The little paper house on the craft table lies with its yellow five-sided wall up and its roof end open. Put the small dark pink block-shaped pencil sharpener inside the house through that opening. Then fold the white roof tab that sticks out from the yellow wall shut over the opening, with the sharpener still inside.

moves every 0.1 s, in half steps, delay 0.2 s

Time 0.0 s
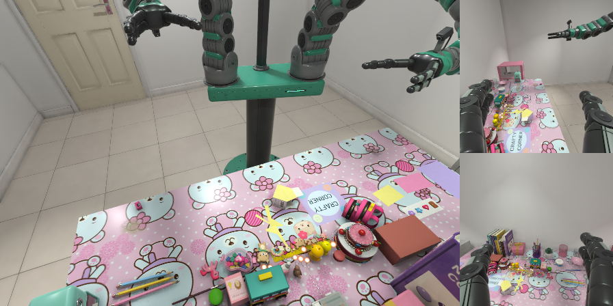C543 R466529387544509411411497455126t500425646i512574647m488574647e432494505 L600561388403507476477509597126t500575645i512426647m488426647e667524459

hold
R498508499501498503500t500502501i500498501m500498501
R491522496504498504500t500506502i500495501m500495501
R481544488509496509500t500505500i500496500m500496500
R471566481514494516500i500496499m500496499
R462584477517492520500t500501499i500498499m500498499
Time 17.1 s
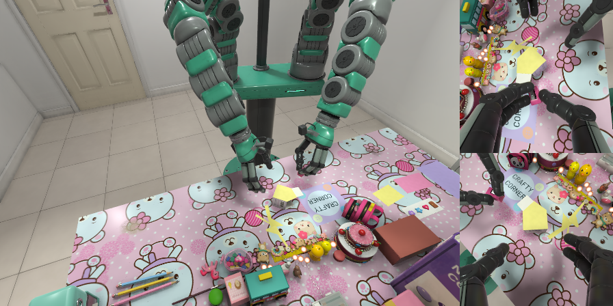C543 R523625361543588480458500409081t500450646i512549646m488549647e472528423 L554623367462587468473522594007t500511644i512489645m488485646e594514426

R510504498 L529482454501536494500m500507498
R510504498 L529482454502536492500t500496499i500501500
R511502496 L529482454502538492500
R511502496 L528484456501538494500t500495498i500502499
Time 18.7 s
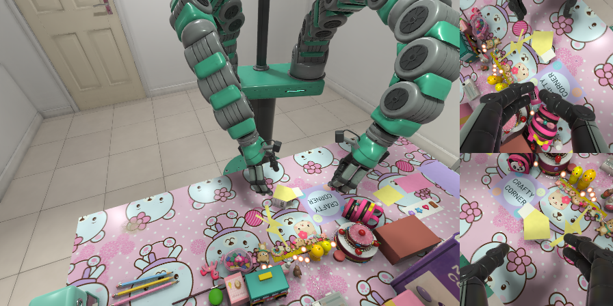C543 R528628360543588481458500409079t500451646i512548646m488548647e477530421 L568615346463593494533519592008t500512645i512489646m488485647e597521406

R524546487t500503500i500496500m500496500
R524546487i500496500m500496500e533528478 L500500500500502500500
R519540489t500497500i500499500m500499500
R512530493t500502500i500496500m500496500
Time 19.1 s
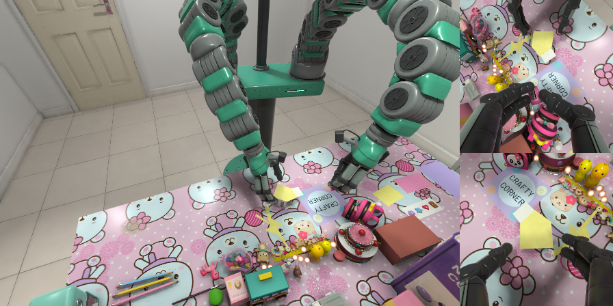C543 R532635358543588481459501409072t500455646i512545646m488545647e481535418 L568615346463593494533519592008t500512645i512489646m488485647e597521406

R512518495t500502500i500498500m500498500 L500500500
R506512496t500504500i500495500m500495500
R503508499t500505500i500496500m500496500
hold
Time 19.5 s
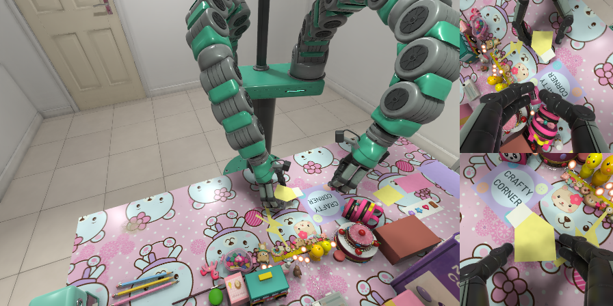C543 R534641356543588481459500409068t500456646i512542646m488542647e486539415 L568615346462593494534519592008t500512645i512489646m488485647e597521406

Ri500498500m500498500
Rt500502500i500498500m500498500
Rt500505500i500495500m500495500 Lt500495498i500499500
Ri500495500m500495500
Rt500505500i500495500m500495500
Rt500505500i500495500m500495500
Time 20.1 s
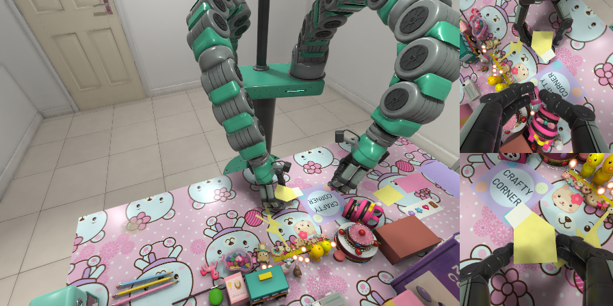C543 R535641356543588481459500409055t500463646i512536646m488536647e487540415 L568615346462593494534519592008t500512645i512489646m488485647e597521406

Rt500505500i500495500m500495500 Lt500494498i500502500
Rt500501500i500499500m500499500
Rt500505498i500498499m500497499
Ri500497499
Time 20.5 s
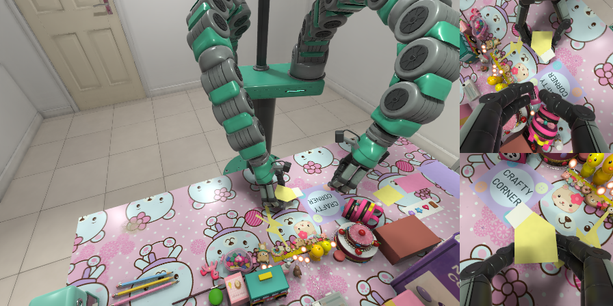C543 R535641356543588481459500409049t500466646i512532647m488532647e487540415 L568615346462593494534519592008t500511645i512488646m488485647e597521406

Rt500506499m500496499
Ri500496500
Lm500509497
hold
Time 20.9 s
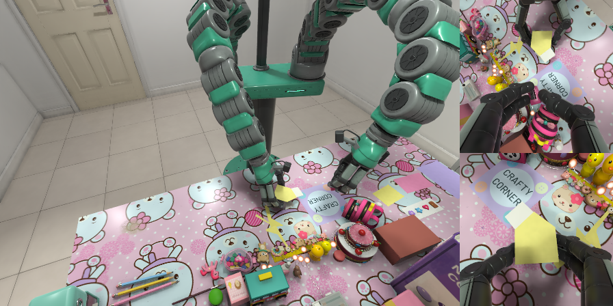C543 R535641356543588481459500409048t500467645i512532646m488532646e487540415 L568615346462593494534519592007t500511645i512489646m488485647e597521406

hold
hold
hold
R502500501
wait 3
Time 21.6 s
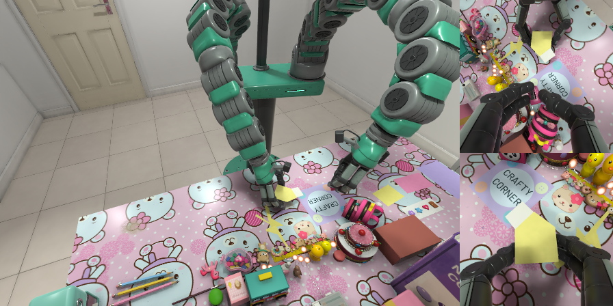C543 R535641356543588481459500409048t500467646i512532647m488532646e487540415 L568615346462593494534519592007t500511645i512489646m488485647e597521406

R500492500
R500484500
R499478502497504496500
R500476504495510493500
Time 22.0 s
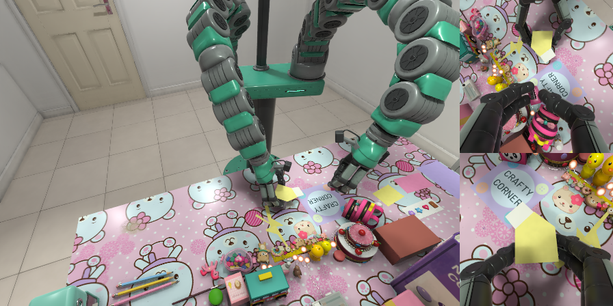C543 R535640356543588481459500409048t500467646i512532647m488532646e487540415 L568615346462593494534519592007t500511645i512489646m488485647e597521406

R499480506489518486500
R501488507486522482500
R498494508486526480500
R499498511484526479500 L497500501
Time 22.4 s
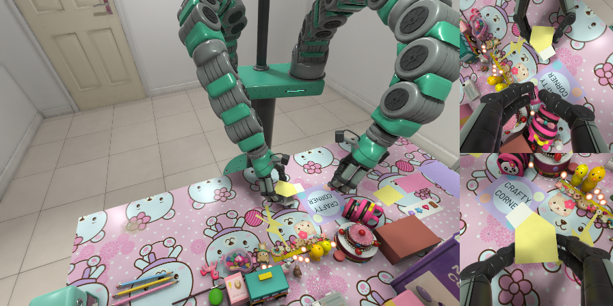C543 R535636357547583470449498414048t500467646i512532647m488532646e478537420 L568615346462593494534519592007t500511645i512489646m488485647e597521406

R501498512484526479500 L493500501
R501498512484526479500 L487502503500502500500
R501496512485526477500 L481504506500504500500
R500496509485524477500e467532517 L475506510500506500500
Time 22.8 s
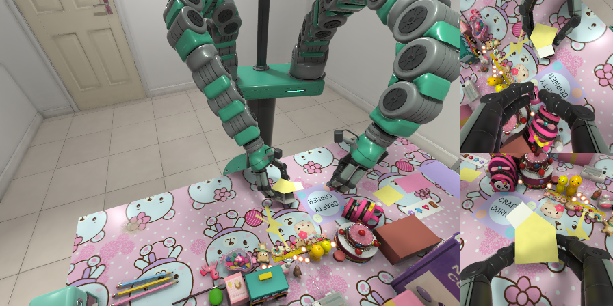C543 R535636358550574455435497424048t500467646i512532647m488532646e471539423 L567615346462593494534519592007t500511645i512489646m488485647e597521406

R500496509486514480500e463540515 L472504511500508500500
R503496508486502480500e453550519 L472504511500508500500
R501494503487494485500e450554524 L476504508
R497498501492490489500e455548524 L481504506500504500500
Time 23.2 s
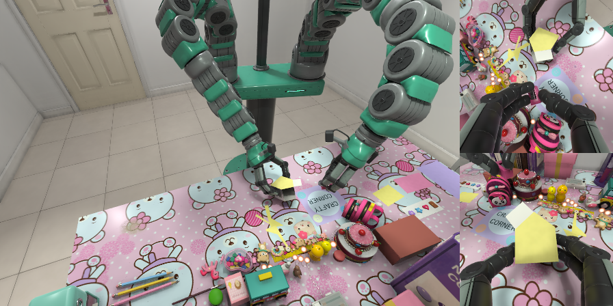C543 R536634360554560440425500433048t500467646i512532647m488532646e463547427 L561616349462593496539519590007t500511645i512489646m488485647e593521406

R497498501495488493500e468534515 L485504504500504500500
R494498499494488495500e479518503 L484504505500504500500
R497498501492484494500e487498485 L481504506500504500500
R500496504491478491500e497484465 L479504507500506500500
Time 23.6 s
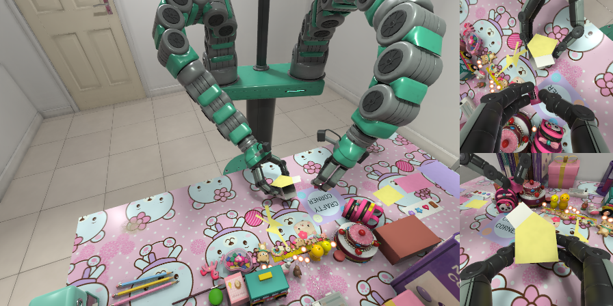C543 R535633360560554441430501429048t500467646i512532647m488532646e457553430 L558617350462593497541519589007t500511645i512489646m488485647e591521406

R503494508491476487500e501482458 L476504508500506500500
R501496507491476487500e502490459 L475504510500506500500
R502498505492480489500 L479504507
R501498503495486493500 L484504505499504502500
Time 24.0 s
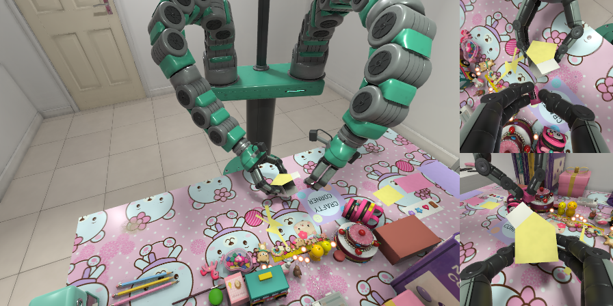C543 R535632361573545449442501418048t500467646i512532647m488532646e456550422 L553618352462593499545519587007t500511645i512489646m488485647e587521407

R500498500496494496500
hold
hold
L496506503502500501500
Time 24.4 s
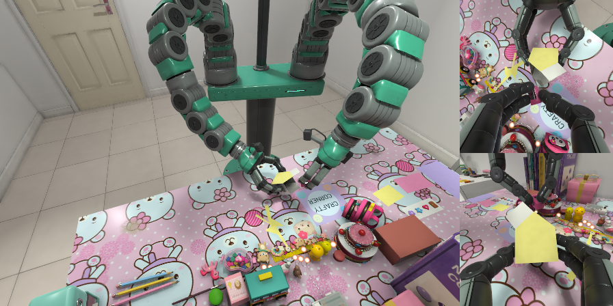C543 R536632362578540452448500415048t500467646i512532647m488532646e456551419 L551618353462592499546520586007t500511645i512489646m488485647e586521407

L492514507
L488522512502498501500
L484526514503498504500
L482526514
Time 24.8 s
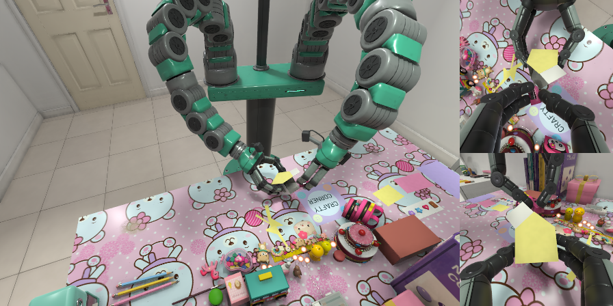C543 R536632362578540452448500415048t500467646i512532647m488532646e456551419 L549621354461592500546520587007t500511645i512489646m488485647e585523407

L483522512
L487514509
L491506505
L496502503
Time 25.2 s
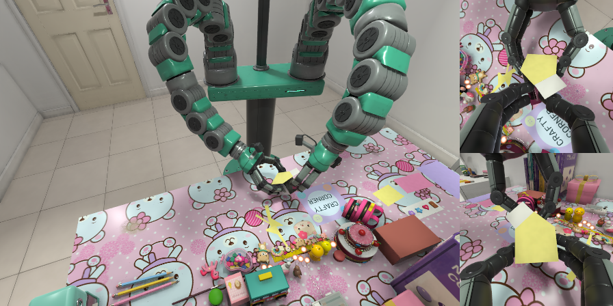C543 R536632362578540452448500415048t500467646i512532647m488532646e456551419 L546625356460592501545519587007t500511645i512489646m488485647e584525406

hold
hold
hold
Lt500497499i500500499m500504499
Lt500499500i500499500m500501500
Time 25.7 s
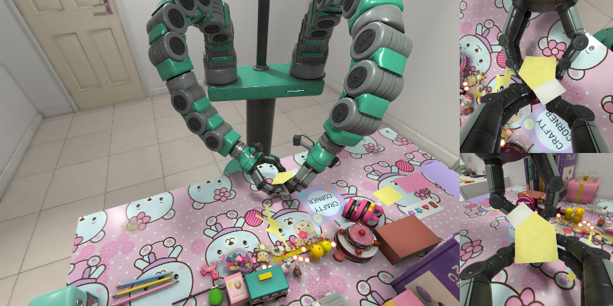C543 R536632362578540452448500415048t500467646i512532647m488532646e456551419 L546626357460592500545519587007t500511645i512489646m488485647e584525407

Lt500501500m500499500
Lt500502500i500498500m500498500
Lt500503499i500498500m500498499
Lt500503500i500497500m500497500
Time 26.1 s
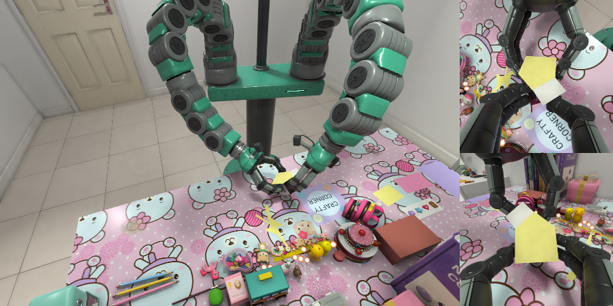C543 R536632362578540452448500415048t500467646i512532647m488532646e456551419 L546626357460592500545519587010t500513645i512488646m488483647e584525407

Lt500504500i500495500m500497500
Lt500504500m500499500
Lt500504501
hold
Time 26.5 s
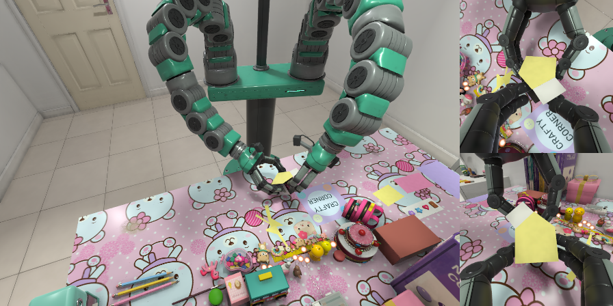C543 R536632362578540452448500415048t500467646i512532647m488532646e456551419 L546626357460592500545519587017t500516645i512484646m488481647e584525407

L501498498t500502501i500498501
L504494496
L511488492t500503500i500496500m500498500
L514482489502500505500i500497500
L516478486504500511500t500505500i500496500m500496500
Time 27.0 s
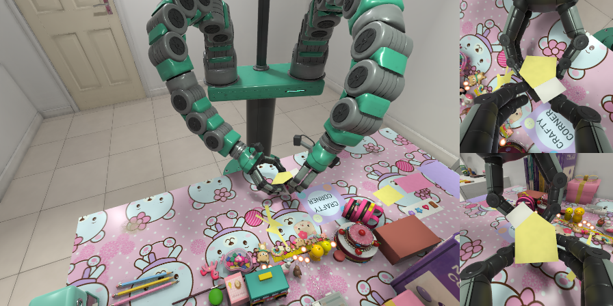C543 R536632362578540452448500415048t500467646i512532647m488532646e456551419 L546625356460592500545519587022t500520646i512481647m488481647e584524406

L513476482507502517500t500505500i500495500m500495500
L512476479507504521500
L511476478508504524500t500506500i500493500m500493500
L509482482507504521500t500504500i500496500m500496500
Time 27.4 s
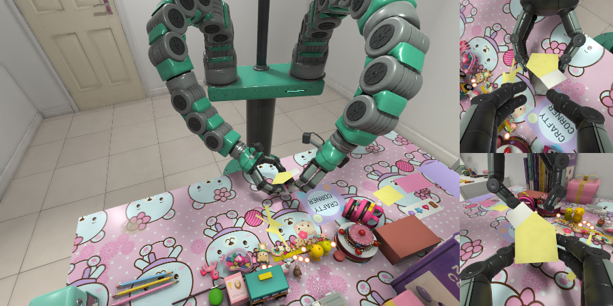C543 R536632362578540452448500415048t500467646i512532647m488532646e456551419 L549620353452588504544520588032t500525646i512476647m488476647e591527403

L507488486505502516500t500505500i500495500m500495500
L505494494504502511500
hold
L501500498
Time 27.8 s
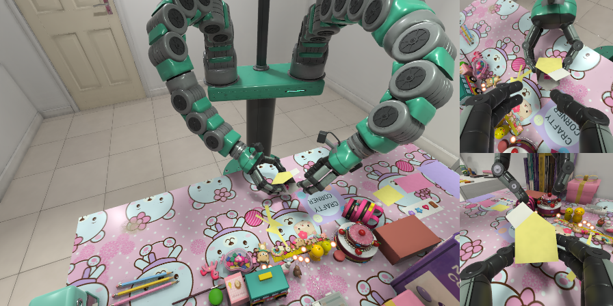C543 R536632362578540452448500415048t500467646i512532647m488532646e456551419 L550616350442581508543522587041t500530646i512471647m488471647e596532400

hold
hold
L495494506498498495500
L488486512496498489500
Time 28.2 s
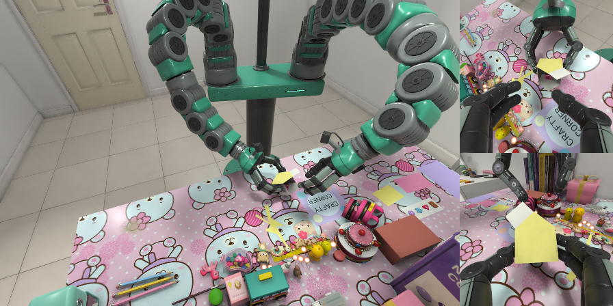C543 R536632362578540452448500415048t500467646i512532647m488532646e456551419 L551616349440580509543523587045t500532646i512469647m488469647e597533400

L479476521494498481500
L474474525492496476500
L466484528492496476500
L466500523492496480500
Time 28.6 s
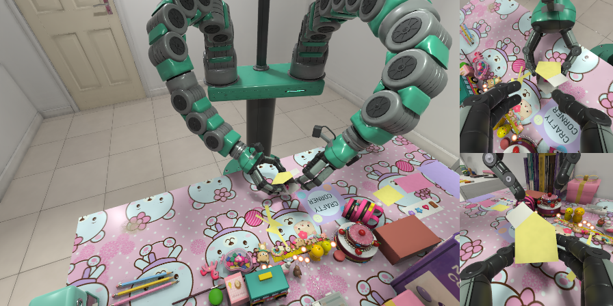C543 R536632362578540452448500415048t500467646i512532647m488532646e456551419 L548613352448585506544521587045t500532646i512469647m488469647e593526403

L472514515494498486500
L485524508497500492500
L497526501
L507524495
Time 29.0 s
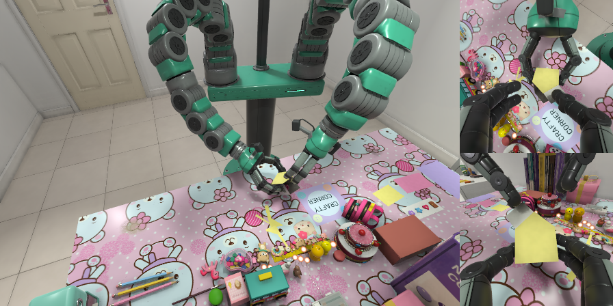C543 R536632362578540452448500415048t500467646i512532647m488532646e456551419 L542614356459591500545520587045t500532646i512469647m488469647e583518409

L511524492
L509524491
L502522492
L497518492
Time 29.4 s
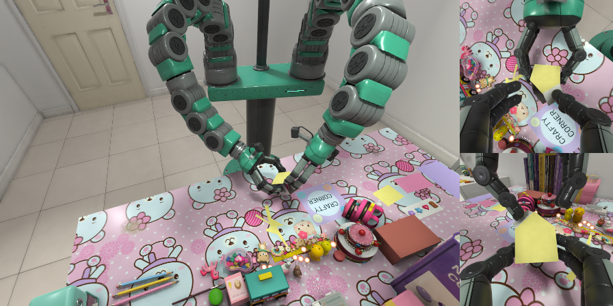C543 R536632362578540452448500415048t500467646i512532647m488532646e456551419 L543619355459591500545520587045t500532646i512469647m488469647e582522407

L496512494498500499500
L497506496
hold
hold
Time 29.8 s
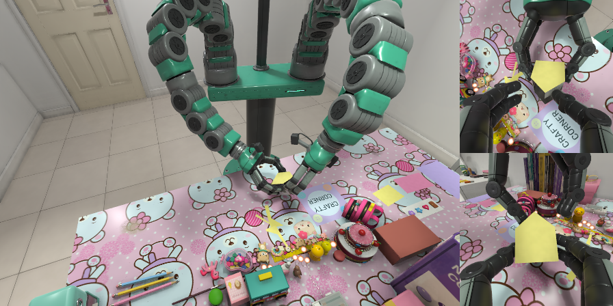C543 R536632361578540452448500415048t500467646i512532647m488532646e456551419 L543622354460592500545520587046t500532646i512469647m488469647e582524406

hold
L506496501
R500500500501498503500 L517488502500498500500t500502500i500498500m500497500
R499502497505498509500 L530480502502492501500t500503500i500497500
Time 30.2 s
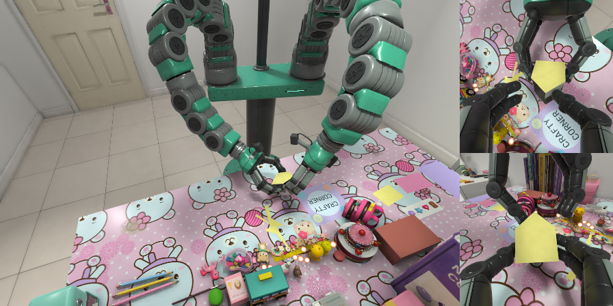C543 R536632362578540452448500415048t500467646i512532647m488532646e456551419 L543622354460592500545520587046t500532646i512469647m488469647e582524406

R498504495508496515500 L540476500505486503500t500502500i500498500
R500506491514496522500 L547476494509478504500t500507500i500493500m500493500
R501506489516494530500 L550478489511470505500t500502500i500498500m500498500
R504506488517494533500 L549480486510466507500t500507500i500493500m500493500
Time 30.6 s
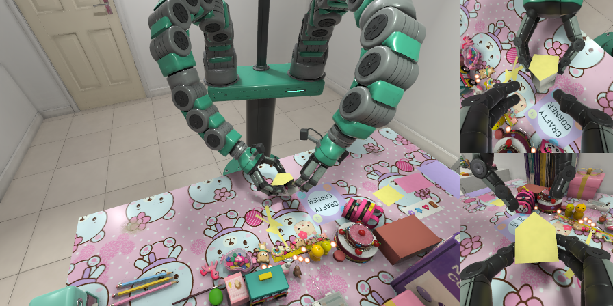C543 R535633361575550457450500413048t500467646i512532647m488532646e462544417 L551617353458591498536518591052t500535646i512466647m488466647e588521408

R501508489518494536500e599436480 L549482486512464508500t500502500i500498500m500498500
R498510486518494536500e598448482 L549482486512462508500t500507500i500493500m500493500
R499510484518494536500e599460484 L549480486513462506500t500502500i500498500m500498500
R499514488517494533500 L547480485513464506500t500507500i500493500m500493500
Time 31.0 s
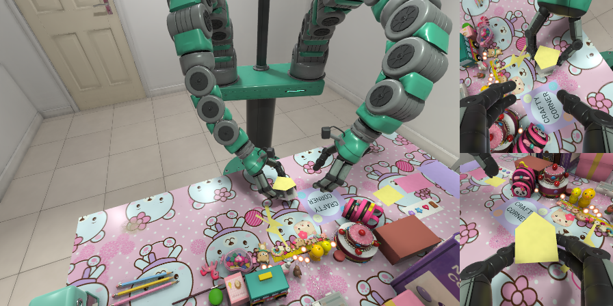C543 R535635358562572468455499411048t500467646i512532647m488532646e481531412 L561613351454589494511512599063t500541646i512461647m488461647e598519409

R501514489513496529500 L547480485512466508500t500502500i500497500m500497500
R502518496508498520500 L544482488510468507500t500507500i500492500m500492500
R503520499505498509500 L538484490508470506500t500503500i500497500m500497500
R501516498 L526488493507478504500t500507500i500493500m500493500
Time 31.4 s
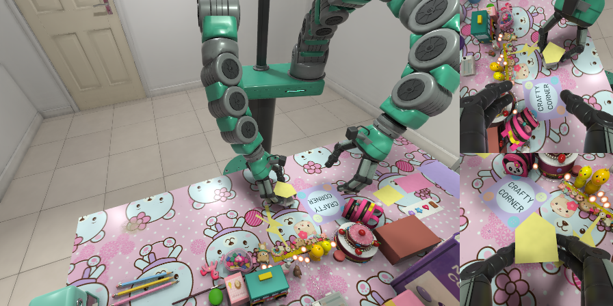C543 R535639357547585478458500409048t500467646i512532647m488532646e498529410 L571609348452587490485504599074t500546646i512455647m488455647e606518410

R501512498499500502500 L516494495504488502500t500511500i500489500m500489500
L505498498t500516500i500485500m500485500
R500502500 L502498501500498500500
L500498500
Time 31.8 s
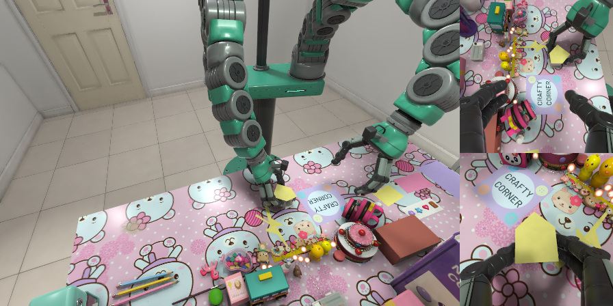C543 R535641356546586478458499409048t500467646i512532647m488532646e499530409 L574607346452587487475500597097t500558646i512444647m488443647e609517411

Lt500502499
Lm500499499
Rt500503499m500497500
Rt500501500i500499500m500499500
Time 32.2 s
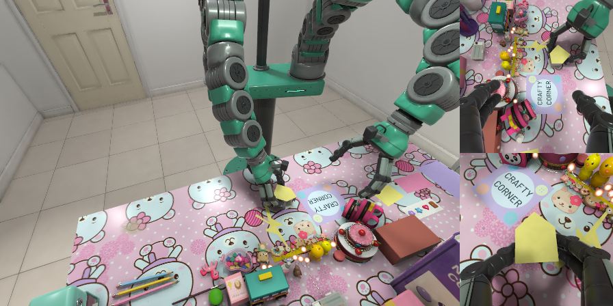C543 R535641356546586478458499409048t500467646i512532647m488532646e498530409 L574607346452587487474500597109t500564646i512438647m488438647e609517411

Rt500499500i500501500m500501500
Rt500499500i500502500
Rt500498500i500502500m500502500
Rt500498500i500503500m500503500
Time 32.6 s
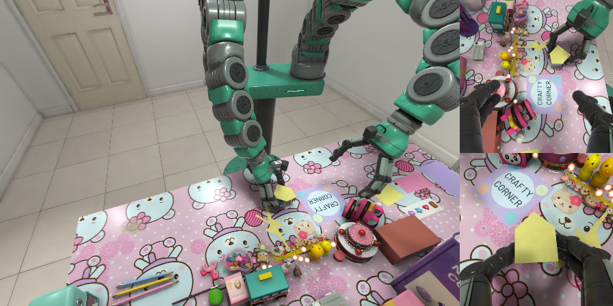C543 R535641356546586478458499409050t500466646i512533647m488533647e498530409 L574607346452587487474500597110t500564645i512438647m488437646e609517411

Rt500494500i500506500m500506500
Rt500495500i500505500m500505500
Rm500503500
hold
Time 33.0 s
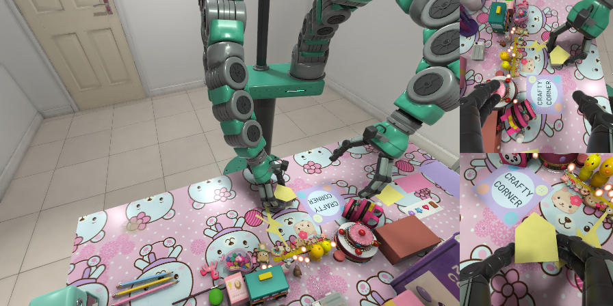C543 R535641356546586478458499409060t500461646i512538647m488538647e498530409 L574607346452587487474500597110t500564645i512438647m488437646e609517411

Rt500498500i500503500m500503500
R496494503t500497500
R491484505
R483466507t500493500i500507500m500507500
R477448511t500498500i500503500m500503500
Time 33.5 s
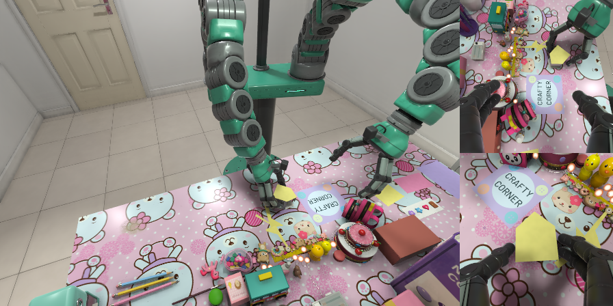C543 R534640357546586478458499409066t500458646i512541647m488541647e498529410 L574607346452587487474500597110t500564645i512438647m488437646e609517411

R469430514t500493500i500507500m500507500
R463422515t500497500i500503500m500503500
R463418517t500492500i500508500m500508500
R465420516t500498500i500502500m500503500
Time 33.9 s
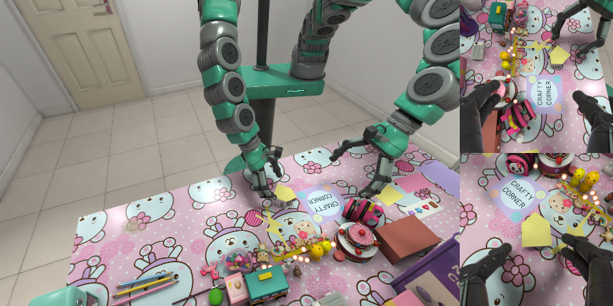C543 R529629359546586477458499409076t500452646i512546647m488546647e495522414 L574607346452587487474500597110t500564645i512438647m488437646e609517411

R473440514t500493500i500507500m500507500
R479460507t500490500i500510500m500510500
R490480506t500488500i500512500m500512500
R496494503
